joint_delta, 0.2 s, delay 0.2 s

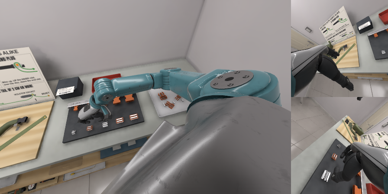R joints 54 36 -66 113 48 -64 17, 443 -60 52, 0 0 -100, 62 79 0, 21, tips 16 21 106, 17 72 107, 6 44 74. L joints 52 36 -24 129 41 -115 44, 462 226 227, 0 0 -100, -100 0 0, 96, tips 15 12 123, 21 -106 124, 4 -106 125. Torso joints 330. Base. Head -49 52. Camera 110 -57 529, 41 -47 -78, -75 -66 0

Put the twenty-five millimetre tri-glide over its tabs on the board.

R422648555646427475654498t500501500i500499500m500500500 L500500500500500500500500
